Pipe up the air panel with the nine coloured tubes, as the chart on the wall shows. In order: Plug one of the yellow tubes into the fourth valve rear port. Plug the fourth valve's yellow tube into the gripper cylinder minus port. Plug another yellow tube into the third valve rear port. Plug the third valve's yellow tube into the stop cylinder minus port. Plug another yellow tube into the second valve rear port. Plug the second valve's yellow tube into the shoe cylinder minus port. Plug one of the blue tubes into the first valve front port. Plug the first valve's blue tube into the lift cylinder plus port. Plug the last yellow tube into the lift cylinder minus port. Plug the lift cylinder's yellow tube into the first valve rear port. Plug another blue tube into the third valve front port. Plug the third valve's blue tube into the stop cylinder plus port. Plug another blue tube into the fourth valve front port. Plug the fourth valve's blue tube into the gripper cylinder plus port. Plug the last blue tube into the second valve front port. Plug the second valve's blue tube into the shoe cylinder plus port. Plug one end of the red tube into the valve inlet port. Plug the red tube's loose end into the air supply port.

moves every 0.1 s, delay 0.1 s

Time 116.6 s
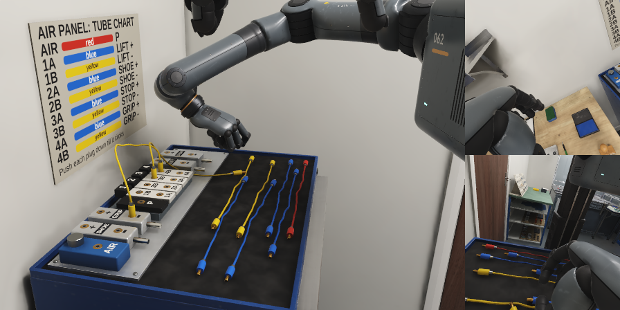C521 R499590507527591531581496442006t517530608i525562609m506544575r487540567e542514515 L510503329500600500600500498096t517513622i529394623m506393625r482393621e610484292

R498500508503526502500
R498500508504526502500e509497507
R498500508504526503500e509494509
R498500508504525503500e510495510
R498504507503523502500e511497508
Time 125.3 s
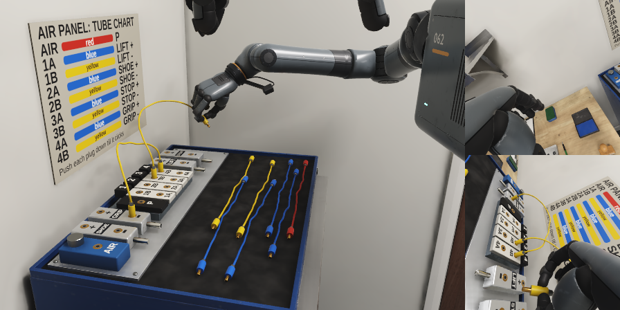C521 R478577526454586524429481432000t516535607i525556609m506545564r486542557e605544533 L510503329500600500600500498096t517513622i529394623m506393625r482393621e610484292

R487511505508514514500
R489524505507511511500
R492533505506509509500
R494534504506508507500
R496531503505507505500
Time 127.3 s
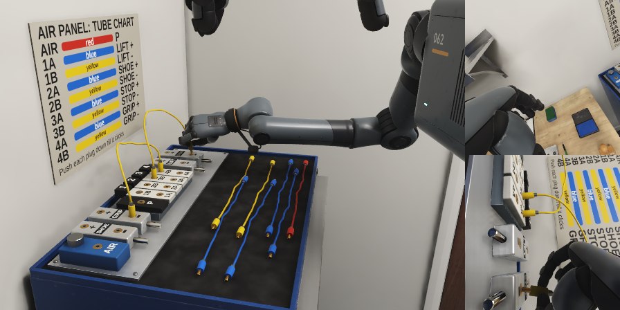C521 R469598532443561554419468450000t517534608i525556609m506545564r486542557e604579506 L510503329500600500600500498096t517513622i529394623m506393625r482393621e610484292

R498501502
R498502502
R498502501
R500502498
R502501496
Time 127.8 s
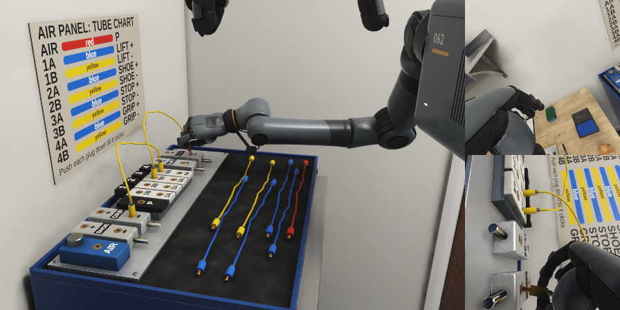C521 R468598533443561554419468450000t516534608i525556609m506545564r486542557e602579506 L510503329500600500600500498096t517513622i529394623m506393625r482393621e610484292

R504501495
R504501495t503506497i500494497
R504502496t503507497i500493497
R503503496t503509496i500492496r500501500
R502505497t503510496i499491495
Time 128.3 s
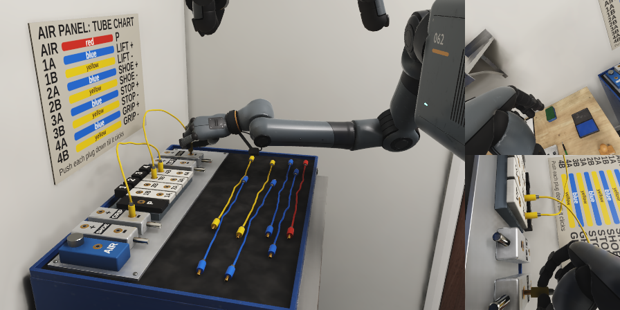C521 R469599531443561554419468450000t516534608i525556609m506545564r486542557e604580505 L510503329500600500600500498096t517513622i529394623m506393625r482393621e610484292

R501506498t503511495i499490494
R500506499
hold
hold
hold
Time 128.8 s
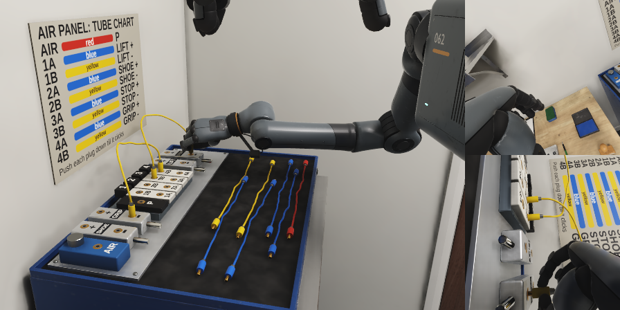C521 R470600530442561554419468450000t514535607i525556609m506545564r486543557e604581504 L510503329500600500600500498096t517513622i529394623m506393625r482393621e610484292

hold
R500501500t504510495r500499500
R500500500t504505498i500496497m500499504r500498503
R500499500t503499500i500502499m500499509r500497507
Rt503497500i501505499m500501508r500500507
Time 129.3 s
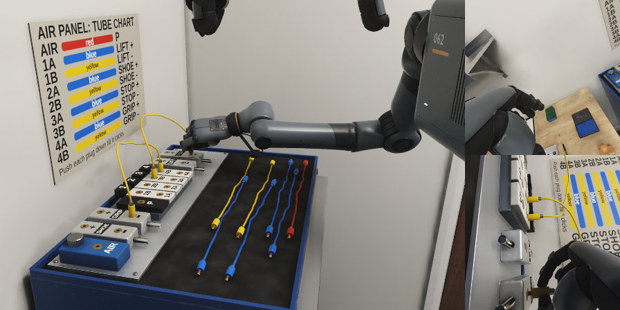C521 R470600530443561554419468450000t515534608i525557610m506544566r487542558e604580504 L510503329500600500600500498096t517513622i529394623m506393625r482393621e610484292

R499498500497500499500t503496500i501505499m500500506r500499507
R499495501494500497500t501497500i500504500m500500504r500500505
R498493501491499494500r500499503
R498492501489498493500i500500501
R498492502488498492500
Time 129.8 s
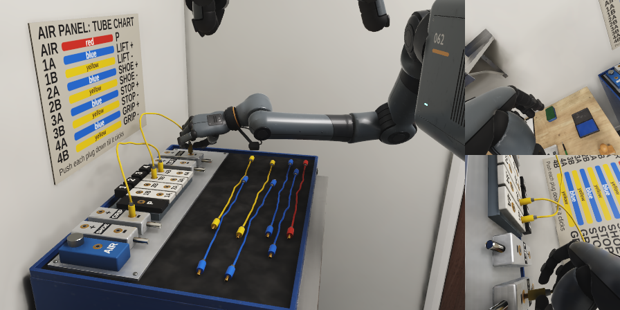C521 R469598530446570547418468453006t518531608i525562609m506544575r487540567e603577509 L510503329500600500600500498096t517513622i529394623m506393625r482393621e610484292

R498492502489498493500i500499500
R498493501492498495500
R499496500494499496500
R499498500
hold
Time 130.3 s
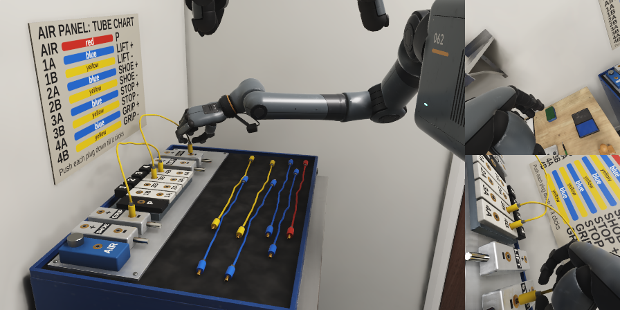C521 R469595531453582534415470456006t518531608i525561609m506544575r487540567e601566521 L510503329500600500600500498096t517513622i529394623m506393625r482393621e610484292

hold
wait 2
R501500502t500501500i500498500
R501500503t500505500i500495500
R501501502
R500502501i500495500
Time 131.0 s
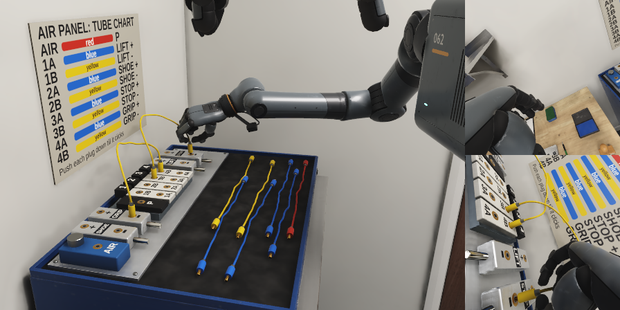C521 R469595531453582534415470456002t518533608i525559609m506544575r487540567e600566521 L510503329500600500600500498096t517513622i529394623m506393625r482393621e610484292

Rt500503500i500495500
R500502500t500503500i500495500
Rt500498500i500495500
Rt500502498i500496498m500500499r500500499
Rt501508496i499492495m500500497r500500497
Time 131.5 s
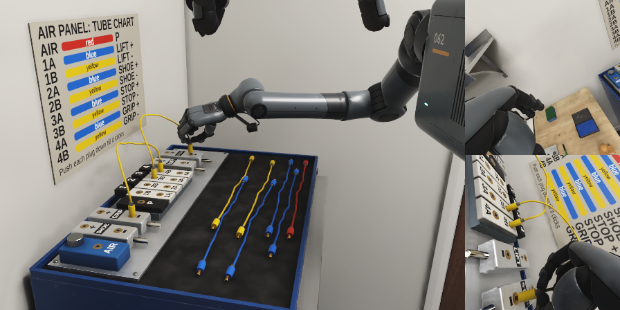C521 R469595531453581534415469456000t517534608i524553610m506544575r487540567e600566521 L510503329500600500600500498096t517513622i529394623m506393625r482393621e610484292

R500503500t502514493i499489492
R500505500m500500497r500500497
R499508501t503514494m500500497r500500497
R499511501m500500497r500500497
R500514502m500500497r500500497
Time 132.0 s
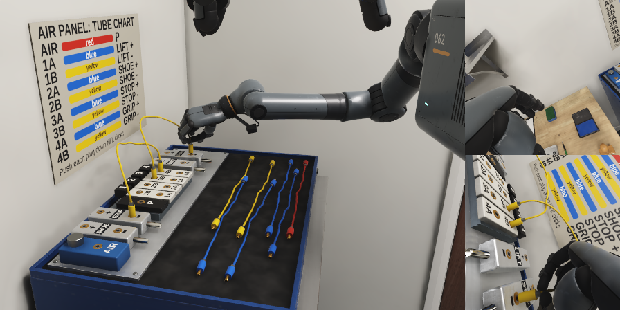C521 R469596532453581534416469456000t515537607i524551608m506544571r487540563e600566521 L510503329500600500600500498096t517513622i529394623m506393625r482393621e610484292

R500516503m500500497r500500497
R500518503
R500518503m500500497r500501497
R500517503
R500518503
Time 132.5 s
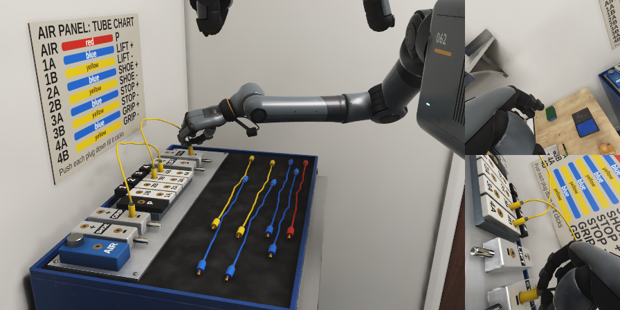C521 R469597531452581534416468456000t514539605i524553608m506544567r487541558e600567520 L511503328499600500600501498096t517513622i529394623m506393625r482393621e610484292

Rm500501498r500501499
hold
R500517504
hold
R500513504
R500510503
R500506503
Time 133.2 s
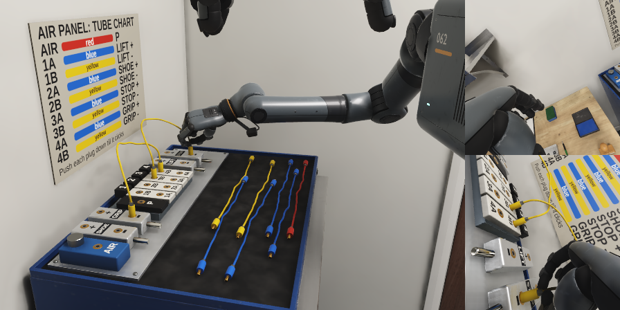C521 R469597531452581534416468456000t514539605i524553608m506545564r487542557e600567520 L511503328499600500600501498096t517513622i529394623m506393625r482393621e610484292

R500502502
R500499502
R500497502
R500497502
Ri499488493m500500499r500501499
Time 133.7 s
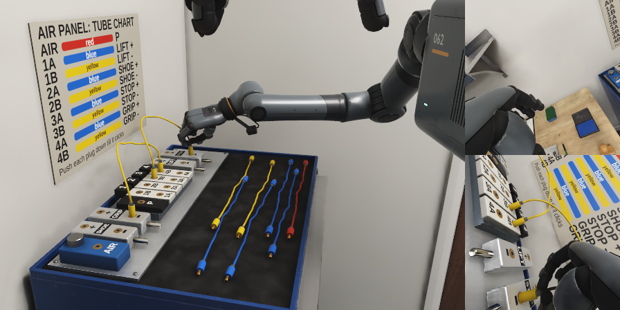C521 R469597531453582534415470456000t514539606i524552608m506545564r487542557e600566521 L510503329500600500600500498096t517513622i529394623m506393625r482393621e610484292

Rt505510495
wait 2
R500500501t504506497i499494495m500499502r500499502
Rt503498500i500503499m500498507r500497506
R503498498t503492502i501510500m500499507r500498506e503504497
R507494494499500499500t503491502i501511500m500500507r500497507
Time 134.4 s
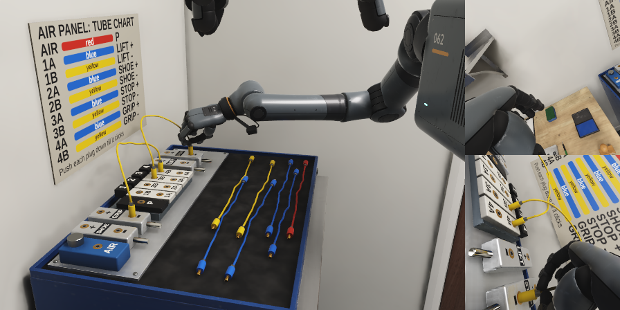C521 R469597532453582534415470456000t514539606i524552609m506544566r487542558e600566521 L510503329500600500600500498096t517513622i529394623m506393625r482393621e610484292

R509489490497498497500t502491501i501510500m500501508r500500506
R510483489495496494500t500496500i500504501m500500505
R513476487492494490500t500499499i500500501
R518474486490491487500i500499500
R526483492490488483500t500501500e502461522
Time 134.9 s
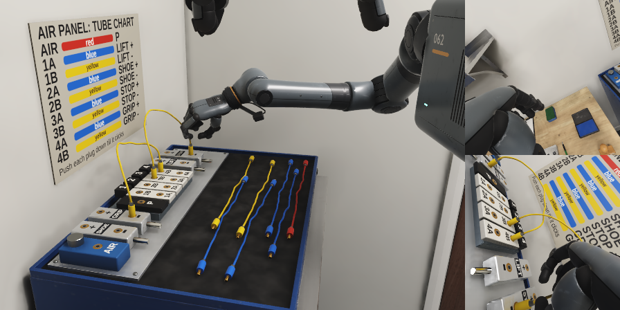C521 R474589526459588525415474454008t517529608i525563609m506544575r487540567e603559526 L510503329500600500600500498096t517513622i529394623m506393625r482393621e610484292

R532493500490485479500t500501500e499467516
R534500504489483478500
R534502506489482478500
R534504506490482479500
R532504506491481479500
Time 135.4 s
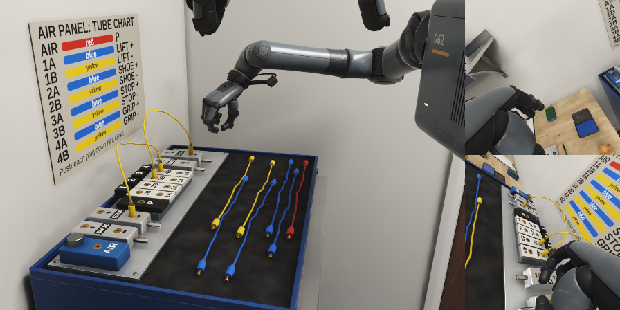C521 R492585524491600500424493435006t517530608i525563609m506544575r487541567e602544534 L510503329500600500600500498096t517513622i529394623m506393625r482393621e610484292

R527504507493479481500
R521503508495477484500
R514504507498474487500
R508504507501472491500
R505504507502472493500
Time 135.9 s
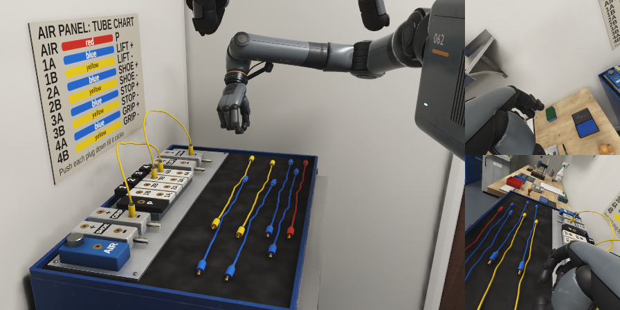C521 R507587528524597493456505410006t517530608i525563609m506544575r487541567e589541534 L510503329500600500600500498096t517513622i529394623m506393625r482393621e610484292

R504504507502472493500e468493494
R504504507502472494500e470482497
R504504507502471494500e473481496
R504504507502472494500e475484495
R504505506502472495500e480486495
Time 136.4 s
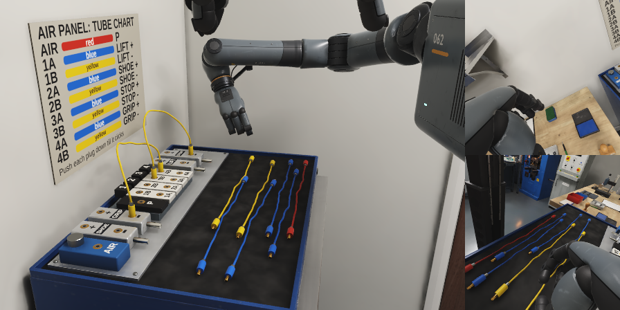C521 R510589533535593512509510401006t517530608i525563609m506544575r487541567e572535532 L510503329500600500600500498096t517513622i529394623m506393625r482393621e610484292

R504511503502472497500e485489496
R503518500501472499500e488492496
R502521498500472500500e491491497
R501522498500473500500e494496497
R502520499500476500500
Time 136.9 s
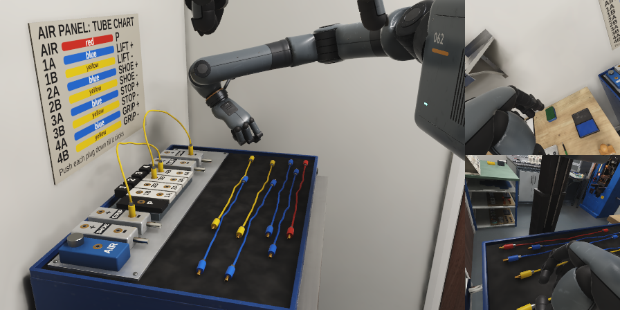C521 R512596535528591532559510420006t517530608i525563609m506544575r487541567e564529530 L510503329500600500600500498096t517513622i529394623m506393625r482393621e610484292

R501516498500480501500
R501512499500485501500
R501508499500490500500
R501504499500495500500
hold
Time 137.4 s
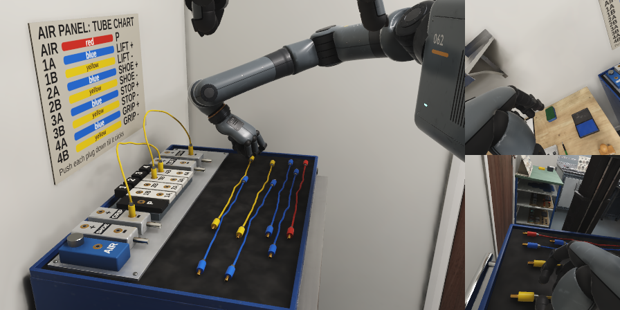C521 R512604535515591539582510444006t517530608i525563609m506544575r487541567e563531529 L510503329500600500600500498096t517513622i529394623m506393625r482393621e610484292

hold
R502505504500498500500
R505510508500496500500
R506511508500496500500
R504510506
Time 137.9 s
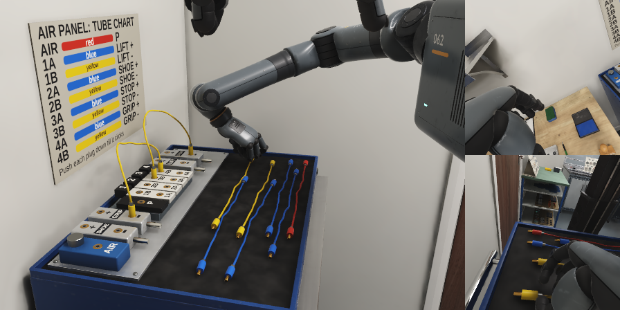C521 R513607537514591540585510448006t517530608i525563609m506544575r487541567e564532529 L510503329500600500600500498096t517513622i529394623m506393625r482393621e610484292

R502509503500499500500
R501507501
R500506499
R500506499
R500504500
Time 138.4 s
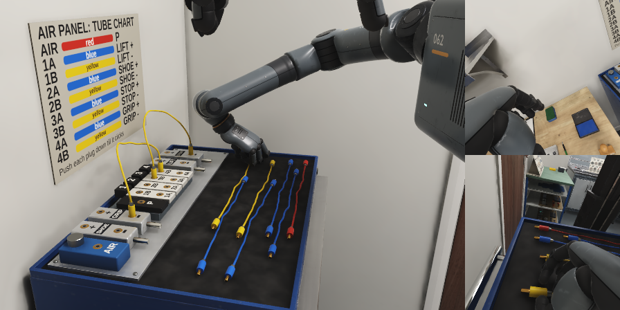C521 R514611539513591540586510450006t517530608i525563609m506544575r487541567e564533529 L510503329500600500600500498096t517513622i529394623m506393625r482393621e610484292

hold
R501501500
hold
Rt500501500i500498500
Rt500504500i500495500
hold
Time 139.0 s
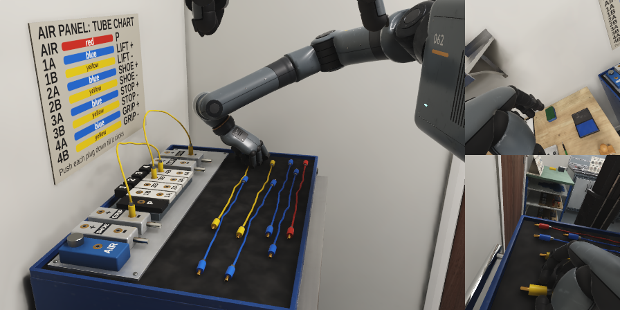C521 R514612539513591541586510450006t518531607i525562609m506544575r487541567e564534528 L510503329500600500600500498096t517513622i529394623m506393625r482393621e610484292

Ri500495500
Rt500498500i500499500
Rt500500499i500498499m500500498r500500499
Rt500502499i500498498m500500497r500500497
hold
